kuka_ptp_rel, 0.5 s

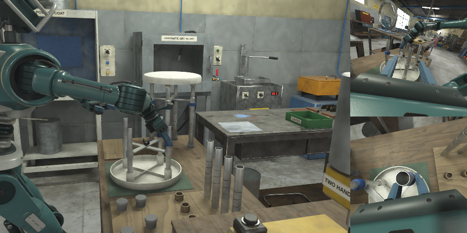R joints 78 48 -95 103 -134 71 81, 550 -244 179, 51 -15 -85, -28 -96 0, 33. L joints 68 59 -101 90 12 54 -128, 458 143 250, 12 -99 0, -99 -12 0, 56. Torso joints 405. Base. Camera -176 -1268 607, 58 78 -25, 81 -59 2

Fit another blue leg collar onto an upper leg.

R: PTP_REL {A1 -1.42, A2 -0.44, A3 -0.36, A4 -1.03, A5 -1.34, A6 -1.20, A7 0.50}
R: GRIP(0.1)
